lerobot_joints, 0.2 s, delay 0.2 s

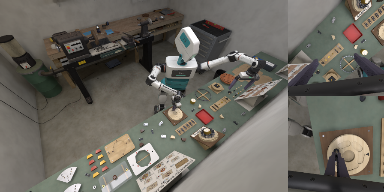R joints 107 21 -113 101 103 -71 -34, 427 -63 910, 0 0 -100, 94 34 0, 7. L joints -17 136 32 66 129 -111 4, 410 446 1262, 0 0 -100, 0 -100 0, 128. Torso joints 360. Base. Camera 1167 -365 2095, -61 -3 -79, -3 100 -1
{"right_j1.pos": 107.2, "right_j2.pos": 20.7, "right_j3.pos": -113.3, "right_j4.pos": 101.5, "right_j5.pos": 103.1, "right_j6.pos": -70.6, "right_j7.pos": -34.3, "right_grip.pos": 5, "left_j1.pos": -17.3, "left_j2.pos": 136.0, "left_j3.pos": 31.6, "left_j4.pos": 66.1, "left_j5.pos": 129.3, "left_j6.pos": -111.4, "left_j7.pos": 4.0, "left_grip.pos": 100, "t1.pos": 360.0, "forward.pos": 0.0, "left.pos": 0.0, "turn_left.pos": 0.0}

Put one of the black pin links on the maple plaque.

{"right_j1.pos": 107.1, "right_j2.pos": 20.7, "right_j3.pos": -113.4, "right_j4.pos": 101.5, "right_j5.pos": 103.0, "right_j6.pos": -70.5, "right_j7.pos": -34.4, "right_grip.pos": 20, "left_j1.pos": -17.3, "left_j2.pos": 136.0, "left_j3.pos": 31.6, "left_j4.pos": 66.1, "left_j5.pos": 129.3, "left_j6.pos": -111.4, "left_j7.pos": 4.0, "left_grip.pos": 100, "t1.pos": 360.0, "forward.pos": -0.2, "left.pos": 0.0, "turn_left.pos": 0.0}
